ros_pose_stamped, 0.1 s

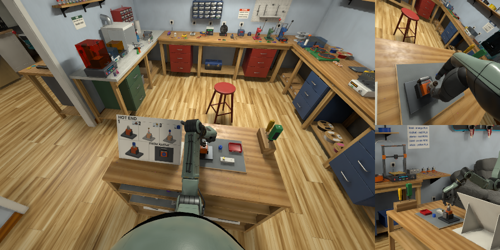R 656 -222 138, 1 1 -100, 46 -89 0, 17, tips 19 31 148, 20 81 150, 8 52 89, -13 48 79. Base. Camera 110 -14 865, 69 -12 -71, -17 -98 0
pose: {position: {x: 0.6562, y: -0.2218, z: 0.1379}, orientation: {x: -0.971, y: -0.239, z: -0.006, w: 0.003}}
gripper: {position: 0.0168}
thumb: {thumb_x: 0.0192, thumb_y: 0.0308, thumb_z: 0.1482}
index: {index_x: 0.0202, index_y: 0.0809, index_z: 0.1502}
middle: {middle_x: 0.0078, middle_y: 0.0525, middle_z: 0.0895}
ring: {ring_x: -0.0134, ring_y: 0.0483, ring_z: 0.0795}
base: {forward: 0.0000, left: 0.0000, turn_left: 0.000}

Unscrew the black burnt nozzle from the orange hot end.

pose: {position: {x: 0.6563, y: -0.2210, z: 0.1377}, orientation: {x: -0.985, y: -0.175, z: -0.001, w: 0.001}}
gripper: {position: 0.0130}
thumb: {thumb_x: 0.0192, thumb_y: 0.0308, thumb_z: 0.1492}
index: {index_x: 0.0203, index_y: 0.0789, index_z: 0.1502}
middle: {middle_x: 0.0078, middle_y: 0.0525, middle_z: 0.0905}
ring: {ring_x: -0.0134, ring_y: 0.0483, ring_z: 0.0805}
